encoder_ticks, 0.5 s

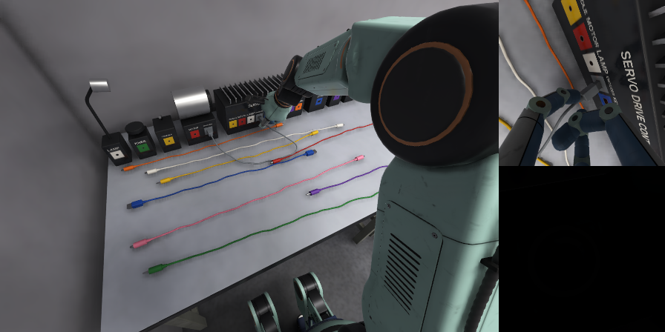R joints 13 8 97 27 31 17, 609 -81 60, 56 7 -82, 56 -77 32, 21, tips 0 -11 147, -19 -11 99, -21 12 146. Torso joints 45. Base. Camera 90 181 466, 62 -24 -75, -37 -93 0
2197,2142,3147,2361,2403,2245,21,0,-11,147,-19,-11,99,-21,12,146,45,0,0,2048

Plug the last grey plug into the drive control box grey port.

2198,2150,3150,2371,2392,2234,21,0,-10,146,-18,-10,96,-20,12,146,45,0,0,2048
